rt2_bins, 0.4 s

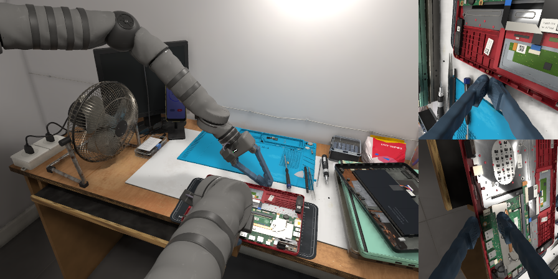R 606 26 33, 28 48 -83, 43 71 56, 27. L 751 195 25, 58 -40 -71, -61 36 -71, 0. Camera 441 -439 568, 18 85 -50, 98 -20 1

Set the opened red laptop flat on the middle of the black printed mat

0 128 128 124 128 128 128 204 128 128 124 128 128 128 255
